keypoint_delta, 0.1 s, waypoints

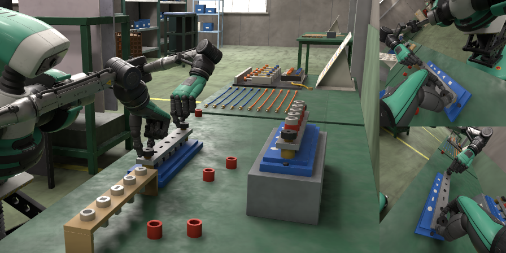R -103 332 1028, -2 100 0, 49 1 87, 12, tips 16 28 124, 16 65 125, 6 45 63, -10 43 56, -22 42 51. L -21 329 1275, -1 100 -1, 62 2 78, 5, tips 29 -34 122, 15 -64 125, 7 -45 63, -10 -43 56, -22 -42 51. Base. Camera 410, 0 26 97, 100 0 0

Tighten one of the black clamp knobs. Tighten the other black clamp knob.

R503501498507500510495500489t494510497i502486496m500500500r500500500l501499500 L504501499499499497505499505t487497500i501510498m500500500r500500500l501501501 B500500500
